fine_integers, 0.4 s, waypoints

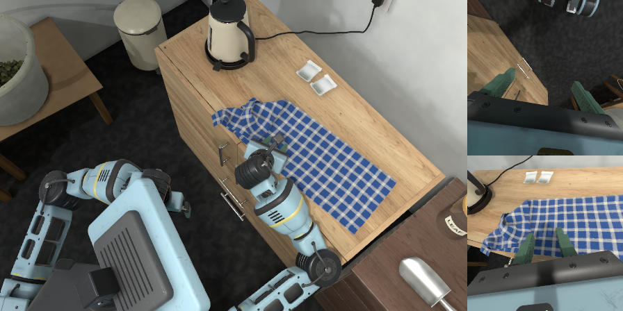R 661 -360 633, 72 -28 -64, -36 -93 0, 42. L 426 -70 607, 0 0 -100, 0 100 0, 110. Camera 121 -319 1767, 39 7 -92, 12 -99 -2
66079,-36046,63343,26621,-5021,12504,4220,42635,-6974,60714,30,-31410,5,11000

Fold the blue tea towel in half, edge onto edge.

57565,-47762,61354,26203,-6806,11482,4220,42625,-6975,60717,30,-31410,-5,11000
